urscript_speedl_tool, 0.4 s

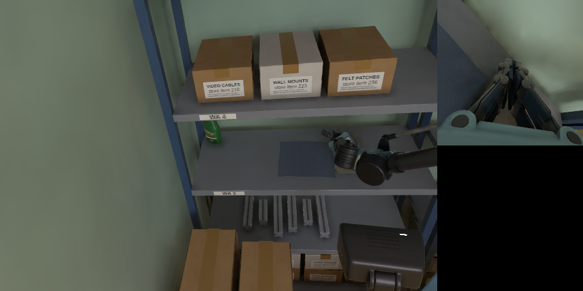R 389 917 1151, 14 35 93, 82 -57 10, 1. Camera 958, -8 62 78, 99 12 0

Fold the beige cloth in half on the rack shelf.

speedl(in_tool([-0.004, -0.009, 0.001, 0.00, -0.01, -0.08]), a=5)
rq_move(255)
